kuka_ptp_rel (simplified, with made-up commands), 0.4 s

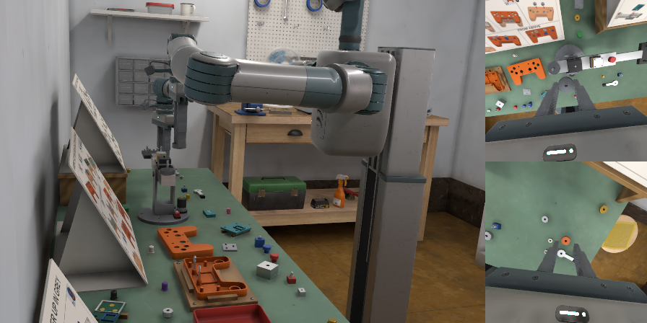R joints 82 56 -89 97 85 -84 14, 614 -379 74, 0 0 -100, 46 -89 0, 37. L joints 93 29 -80 112 96 -99 -85, 535 95 227, -1 0 -100, 21 -98 0, 39. Torso joints 672. Base. Camera 478 1505 503, -8 -97 -22, -100 7 6

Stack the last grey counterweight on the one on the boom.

L: PTP_REL {A1 -1.95, A2 2.58, A3 -0.49, A4 -1.71, A5 -2.39, A6 0.68, A7 -4.64}
L: GRIP(28.6)
